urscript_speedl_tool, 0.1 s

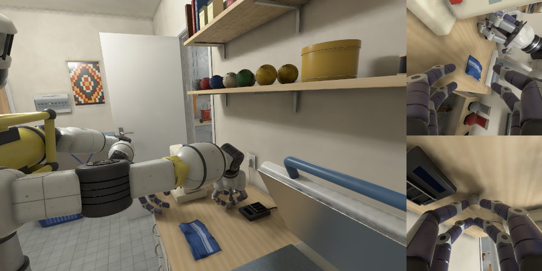R 100 543 956, 2 84 54, -100 0 4, 27, tips 29 -25 235, 29 28 235, -29 10 235, -29 -13 235. L -210 488 881, 78 47 -41, 40 -88 -24, 101, tips 29 63 234, 29 -64 235, -29 -63 235, -29 63 234. Camera 592, -1 21 98, 100 6 0

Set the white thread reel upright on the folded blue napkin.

speedl(in_tool([0.003, 0.006, -0.009, 0.00, 0.00, 0.00]), a=5) # right
rq_move(243) # right
set_thumb([0.000, 0.020, -0.008]) # right
set_index([0.000, -0.027, -0.010]) # right
set_middle([0.000, -0.025, -0.012]) # right
set_ring([0.000, 0.029, -0.008]) # right
speedl(in_tool([0.000, 0.000, 0.000, 0.00, 0.00, 0.00]), a=5) # left
rq_move(128) # left
set_thumb([0.000, 0.000, 0.000]) # left
set_index([0.000, 0.000, 0.000]) # left
set_middle([0.000, 0.000, 0.000]) # left
set_ring([0.000, 0.000, 0.000]) # left
